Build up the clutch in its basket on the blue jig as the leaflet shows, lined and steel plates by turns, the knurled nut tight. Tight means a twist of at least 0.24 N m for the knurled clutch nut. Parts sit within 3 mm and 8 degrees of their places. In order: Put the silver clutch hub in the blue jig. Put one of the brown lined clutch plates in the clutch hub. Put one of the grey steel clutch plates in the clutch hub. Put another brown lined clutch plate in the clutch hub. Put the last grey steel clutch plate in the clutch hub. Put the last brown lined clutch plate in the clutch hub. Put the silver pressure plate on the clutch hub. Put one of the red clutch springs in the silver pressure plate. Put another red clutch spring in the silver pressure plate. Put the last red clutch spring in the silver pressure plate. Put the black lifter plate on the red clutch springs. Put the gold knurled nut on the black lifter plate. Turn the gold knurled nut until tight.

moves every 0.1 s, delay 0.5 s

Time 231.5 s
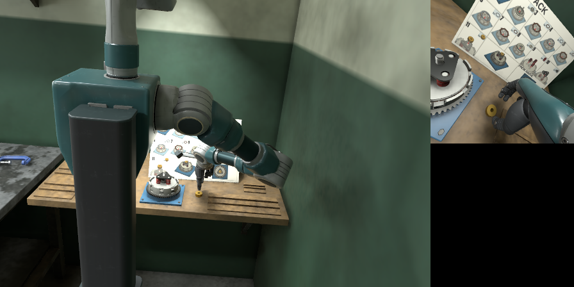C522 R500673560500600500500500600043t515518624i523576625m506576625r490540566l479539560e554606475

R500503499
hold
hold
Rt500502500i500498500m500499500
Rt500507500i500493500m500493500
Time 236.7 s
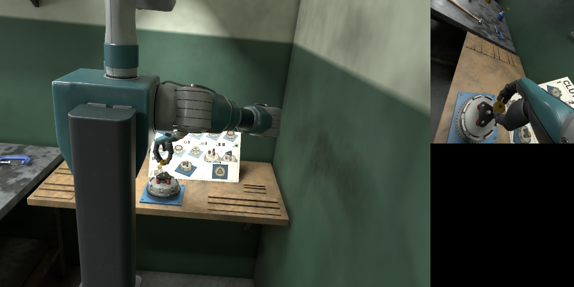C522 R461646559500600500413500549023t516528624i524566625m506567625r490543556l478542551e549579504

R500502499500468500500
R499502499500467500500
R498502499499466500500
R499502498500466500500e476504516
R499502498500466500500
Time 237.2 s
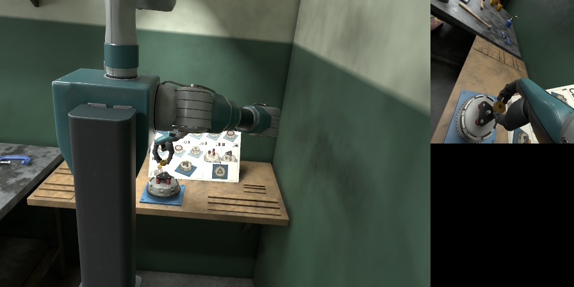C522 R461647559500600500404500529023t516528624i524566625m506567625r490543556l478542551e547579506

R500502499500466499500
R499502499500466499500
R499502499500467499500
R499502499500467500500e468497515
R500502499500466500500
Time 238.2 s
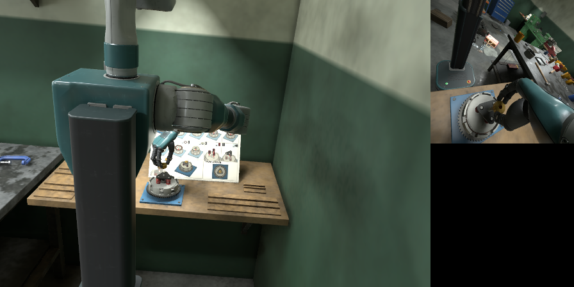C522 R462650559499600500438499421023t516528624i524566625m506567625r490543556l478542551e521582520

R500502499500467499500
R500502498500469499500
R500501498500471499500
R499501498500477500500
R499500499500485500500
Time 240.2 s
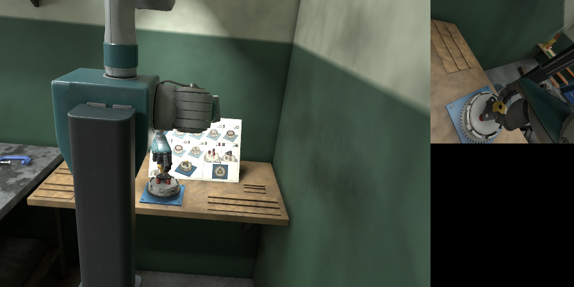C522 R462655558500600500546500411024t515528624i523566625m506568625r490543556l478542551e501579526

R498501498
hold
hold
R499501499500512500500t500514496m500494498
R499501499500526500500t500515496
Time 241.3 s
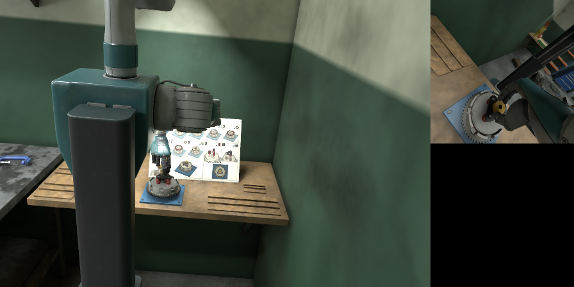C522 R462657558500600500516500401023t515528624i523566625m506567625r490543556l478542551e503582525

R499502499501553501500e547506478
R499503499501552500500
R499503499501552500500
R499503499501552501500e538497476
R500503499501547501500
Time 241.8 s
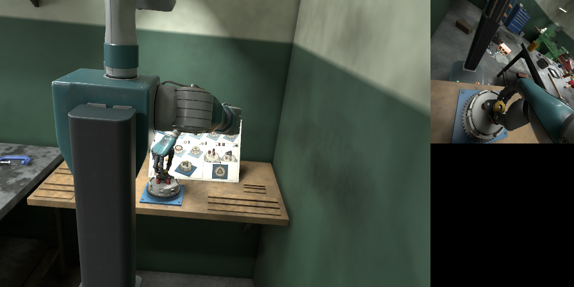C522 R463657558500600500431500427023t515528624i524566625m506567625r490543556l478542551e524586518

R500503499501538501500
R499503500501523500500
R499503500500509500500
R500503500500502500500
hold
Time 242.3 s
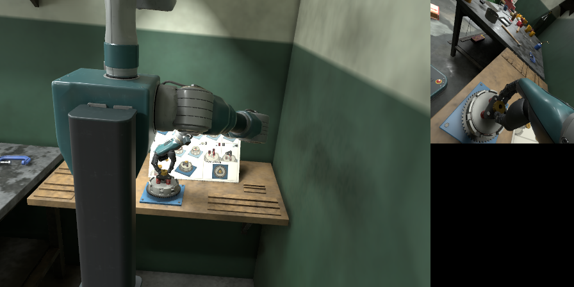C522 R463657558501600500400501508023t515528624i524566625m506567625r490543556l478542551e543585506

R500502500500502500500
R500501500500512500500
R499501499501524499500
R499501498501532499500e507512488
R499501498500536500500e503533479
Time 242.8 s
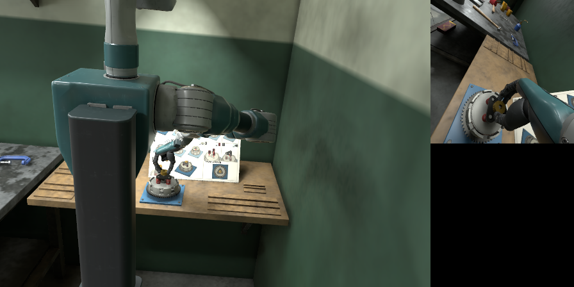C522 R462657557500600500404500528023t515528624i524566625m506567625r490543556l478542551e546584504

R499501499500540500500e497545476
R499501499501545500500
R499501499502550499500
R499500499501552499500
R499500499501553500500t504515496i499493498
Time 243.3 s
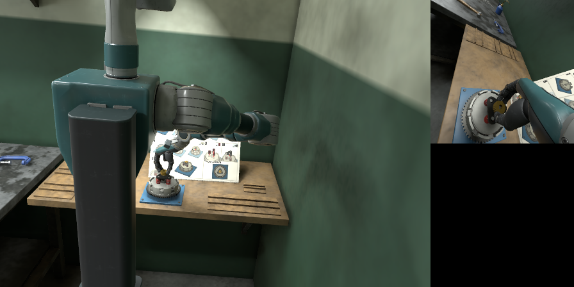C522 R462657557500600499423501564023t515528624i524566625m506567625r490543556l478542551e548589500

R499500499501553500500
R498499498501553499500e455520511
R498499498501553499500
R498499499501548499500
R498499498500533499500e467509506
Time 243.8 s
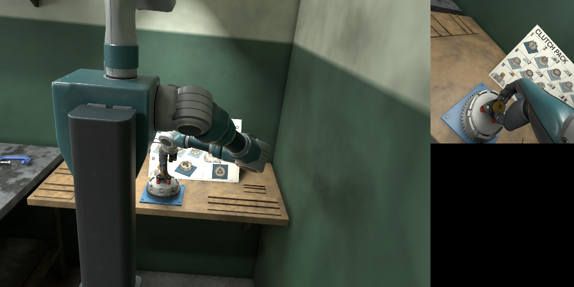C522 R462657557499600499498501600023t514528624i524566625m506567625r490543556l478542551e537608495

R498499498500519499500
R499499498500513499500i498491497m500492497
R499499498500512499500
R494498499500510500500e495486517
R496498499501510500500e508457538
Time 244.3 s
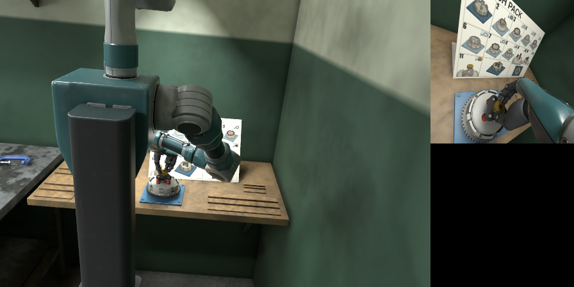C522 R462657558499600500572500569023t516529624i524567625m506568625r490543556l478542551e516617499

R500498499501508500500t501512497e511457534
R502498499
hold
hold
R500501499499502500500t501507498i499495499m500495499
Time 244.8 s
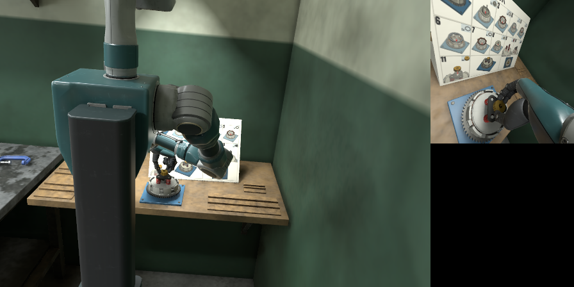C522 R462657557500600500585500553023t515531624i524568625m507569625r490543556l478542551e513610506

R499502500500501500500t500501500i500499500m500499500
R499502499500487499500t500499500i500501500m500501500
R500502499500470499500t500499500i500502500m500502500e525487500
R501501500499456500500t500498500i500502500m500502500
R501500500499447500500t500498500i500503500m500503500
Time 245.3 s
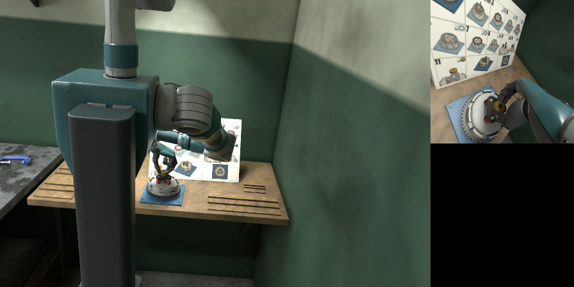C522 R462657558500600500587500549024t516529624i524567625m507568625r490543556l478542551e515605510

R501500499500443500500t499491500i500508500m500507500r500499502l500499502e549474490
R500499498500442500500t499490500i500506500m500505500r500498506l500499503
R500499498499442500500t499493500i500503500r500499504e541468489
R500499499499443500500t500498500r500497504l501499505
R500499500499449501500r500498504
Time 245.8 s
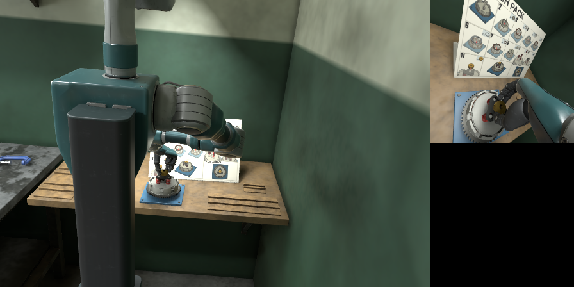C522 R462658558500600499547500588030t516525625i524570625m506571625r490543556l478542551e528599509

R499499500499455501500l501499504e512467504
R499499500500460501500r500500502l500500502
R499498500500467501500r500500502l500500501e496462515
R500498500500473501500
R500498501500476501500r500501501
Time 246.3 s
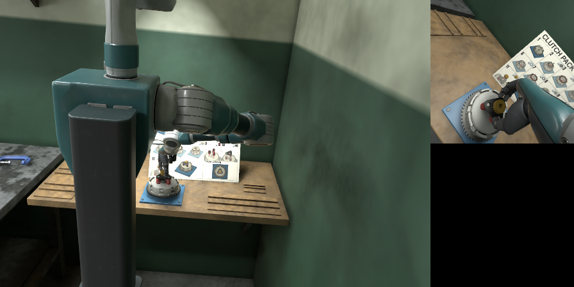C522 R463658557501600499451501587044t515517625i524576625m506576625r490539563l478540557e546584504

R500499500500477500500e495495505
R498499500500475500500e499518497
R498500498499470500500e498535493
R499500498499466500500e492539495
R498500498499462500500
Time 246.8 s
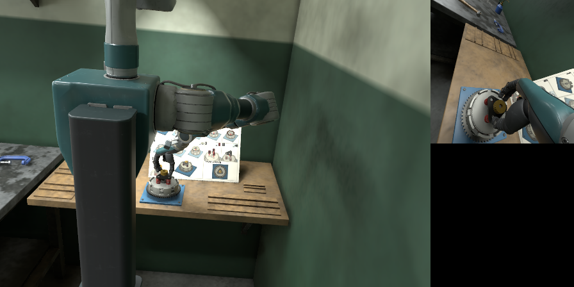C522 R463658558500600500410500543044t515517625i524576625m507576625r490540566l478539559e544567511

R498500499499454500500
R498499499500447500500
R498499499500443500500
R498499499500442499500
R498499500500442499500e443495523
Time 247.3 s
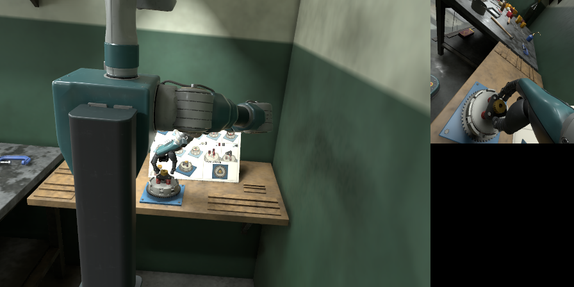C522 R463658558500600500400500494044t515517625i524576625m506576625r490540566l478540559e541580510

R499499500500442499500e444489520
R500499500500442498500
R500499500500444498500t500504500i500497500m500496500e455491510
R500499500501450498500t500509500i500491500m500491500
R500499500501459498500t500512500i500489500m500489500
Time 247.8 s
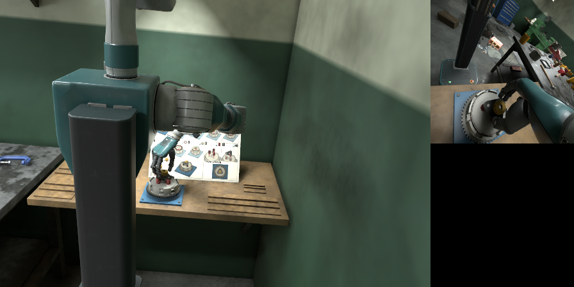C522 R462658558499600500451499413044t515517625i524576625m507576625r490540566l478540559e517583521

R500499500501476498500t500504499i500499500m500498499
R500499500t500508498i499497499m500496498r500500498l501500499
Rt501514496i499493498m499494497r500500497l501500497
Rt501515496i499492498m499492498r500500497
Rt502515496r500500497l500500498
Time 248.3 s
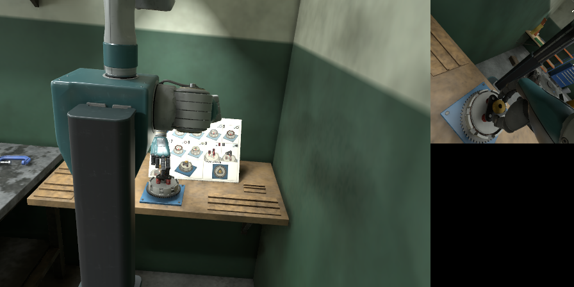C522 R462659558499600499539500408028t515525625i524568625m507568626r490540566l478540559e500579526

Rm500492498r500500497l500500498
R499499499500508500500i499493499l500500498
R499499499500522500500r500500497l501501498
R500500499501537500500e513504498
R500500499501549500500i499493498r500501497l500501498
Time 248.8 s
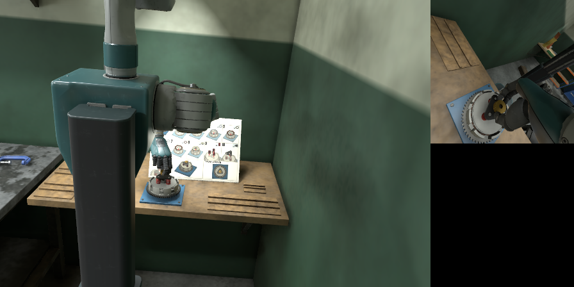C522 R462658558500600500546500411023t515528624i524567625m506566625r490540562l479540556e499578526

R500500499501555501500
R500500499501557501500e546506488
R500500498501558501500r500501499l500501498
R500500498501558500500e553503480
R500500498501558501500
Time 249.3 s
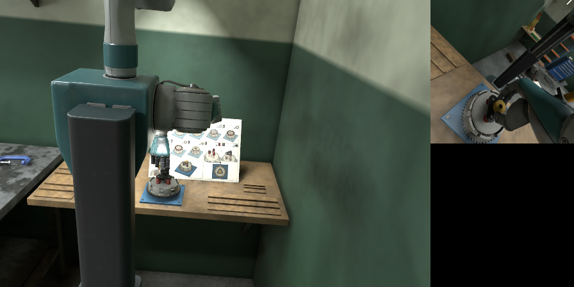C522 R462658558501600500500500400023t515528624i524567625m506566625r490540558l479541553e505580525

R500500499501558501500r499501499e549496476
R500500498501554501500
R499500499501547500500e529480487
R499500499501542500500e516465499
R499500499501534500500e506457506
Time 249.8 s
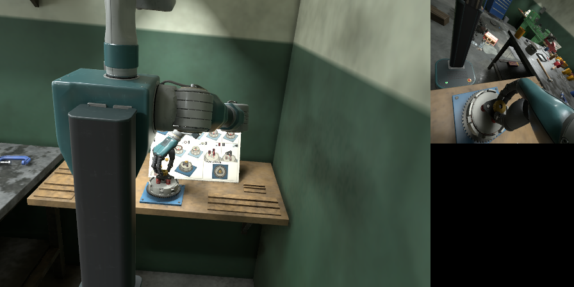C522 R463658558501600500414501448023t515528624i524567625m506566625r490542557l478542551e530582516

R500499499501526500500
R500500499501521500500
R500500499501520500500e499489502
R500500499500520500500
R499500498500521500500
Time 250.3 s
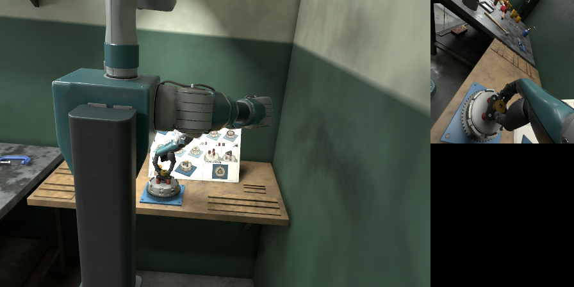C522 R462658558501600500404501527023t516528624i524567625m506566625r490542556l478542550e543569512

R499500498500527500500
R499500499501535500500t499515496r500501500
R499500499501542500500e499537490
R498500499501549500500
R498500500501555500500e477533505
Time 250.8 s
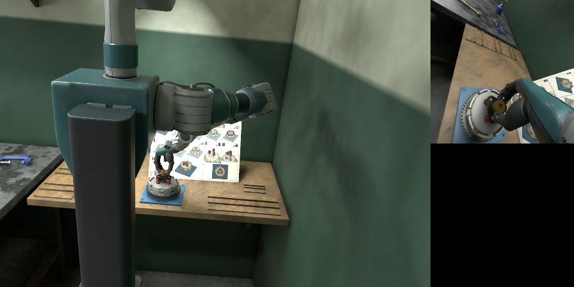C522 R462658557500600499420501560023t516528624i524567625m506566625r490542556l478542550e544566511

R498500500501558500500
R498500500501558499500e459528513
R498500500501558499500
R498499500501556499500t503516495e453524511
R498499499500550499500
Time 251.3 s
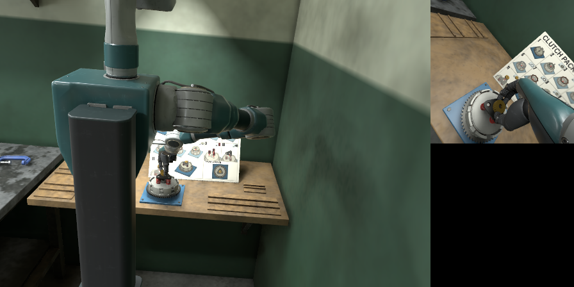C522 R462658557499600499485501599023t514528624i524567625m506566625r490543556l478542550e542585507

R498500499500540499500t503511497i499496499m500495498
R498500499500525499500t500503500i500499500m500499500
R498499499500508500500t499499500i500501500m500501500
R499499499500486500500t500499500i500501500m500501500e510491502
R499500499500468500500t500498500i500502500m500502500
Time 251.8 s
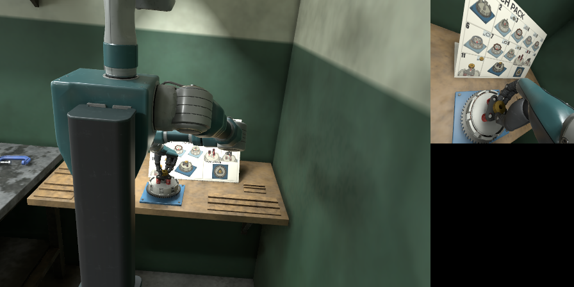C522 R462658558500600500575500566023t513528624i524566625m506566625r490543556l478542550e521598513

R500500499499454500500t500498500i500502500m500502500
R500500498499447499500t500494500i500506500m500507500r500499502l500499501e543476493
R500499499499443499500t501491500i500507500m500508500r500497503l500499503
R499500499499442500500t502494500i500505500r500498506l501498506e544471488
R499500499499442501500r500499504l500499504
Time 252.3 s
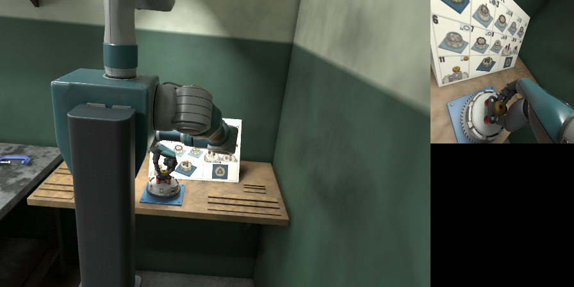C522 R462658558500600500575500566028t513525624i524568625m506568625r490543556l478542550e520598513

R500499498499443501500i500501500r500500503e532468490
R500499499499447500500r500500502l500500502
R499499500499452501500m501500500r500500502e508462506
R498499500500461501500r500500502
R499498501500471501500r500500502l501500502
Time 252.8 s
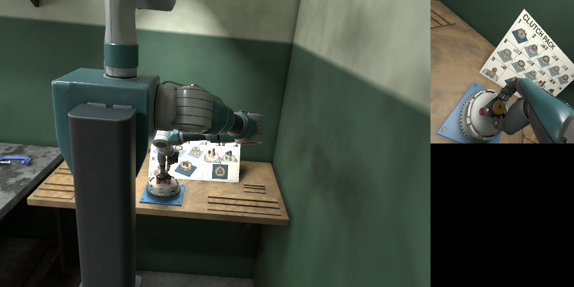C522 R462658557501600499486501599044t515517624i524575625m506576626r490540561l478540556e541585508

R500498500500478501500r500500502
R500498501500481501500e489477511
R500499500500482500500l500499501e494494505
R498499499500482500500
R498500498499478500500e505531492
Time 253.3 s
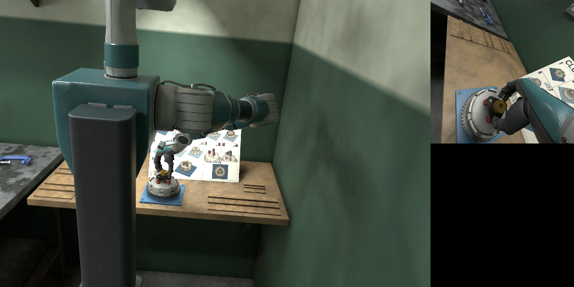C522 R462658557501600500420501560044t515517624i524576625m507577626r490540564l478540558e544568511

R498500497499471500500e503542490
R499500497499466500500e496544492
R498499499500461500500e485535500
R498500499500453500500
R498500499500446500500
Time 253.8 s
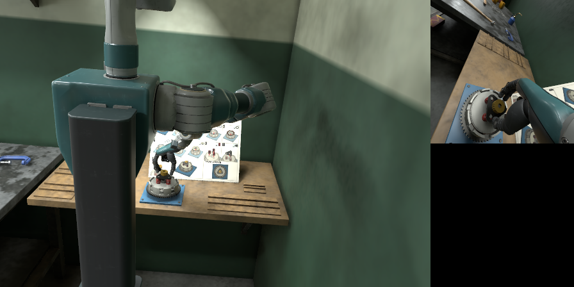C522 R463658558500600500405500530044t515517624i524576625m507577626r490540566l478539560e543567512

R498500499499443500500
R498499500500442499500e444499525
R498498500500442499500
R499498500500442498500e443490519
R500499499500442498500
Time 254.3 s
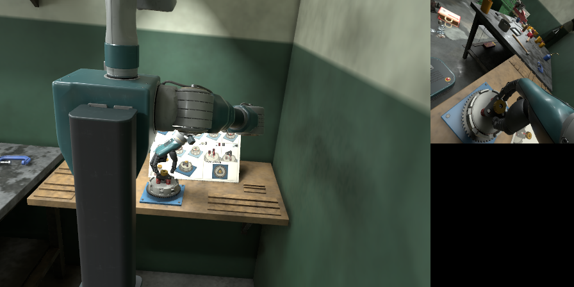C522 R463658558500600500410500455044t515517624i524576625m507577626r490540566l478539560e533583514

R500499500501444498500t500504500i500496500m500496500e458489510
R500500500501451498500t500509500i500491500m500490500
R501499501501461498500t500512500i500489500m500488500
R500499500500478498500t500502500i500499500m500498499
Rt501507498i499497499m499497498r500500498l501501498
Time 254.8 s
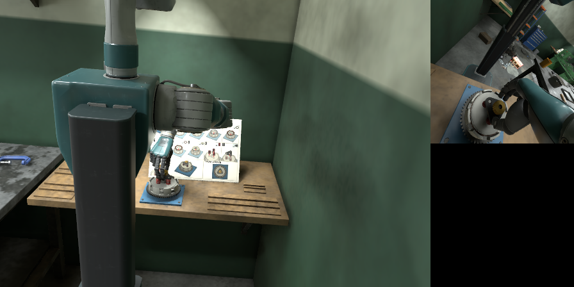C522 R462658558499600499493499400044t515517624i524576625m507577626r490540566l478539560e507581525

Rt501513496i499494498m499495497r500500497
R500499500501500500500t501515496i499492498m500493498r500500497l501500497
R500499499i499492498m500492498r500500497l500500497
Rr500500497
R500499499500505500500t502513497r500500497l500500498
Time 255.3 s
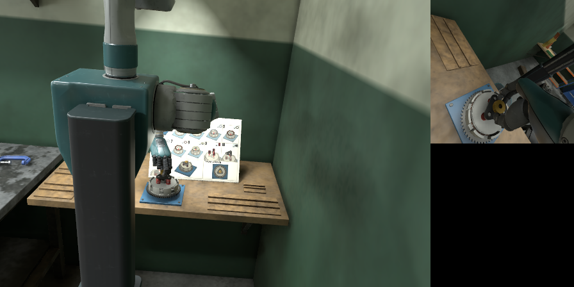C522 R462659558500600499547499412027t515526624i524569625m506568625r490540565l479539559e498578526

R500499499500517500500r500500497l501501498
R500499499501531500500e509505499
R500499499501544500500t502514496r500501497l500501498
R500499499501553500500e531506494
R500500499501557501500
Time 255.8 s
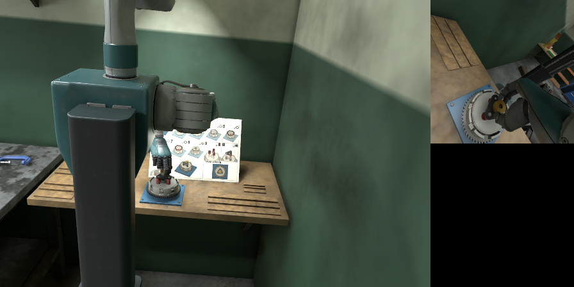C522 R462659558500600500545500410024t514528624i523567625m506567625r490540561l479540555e499578526

R500500499501558501500r500501499l500501498e549504487
R500499498501558501500
R500500498501558501500
R500500498501558501500t503514496r499501499e551498476
R500499498501556501500
